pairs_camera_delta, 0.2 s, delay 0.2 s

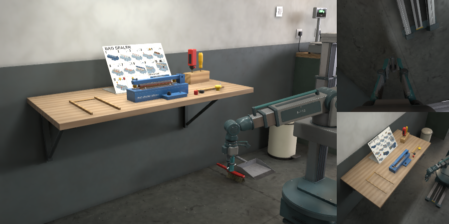R 332 300 1733, 1 96 27, 26 26 -93, 15. Base. Camera 1227, -1 -96 -27

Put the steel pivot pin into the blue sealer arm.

position x=-1 y=-47 z=-13 grip=-7 | base forward=+0 left=+0 turn_left=+0.0
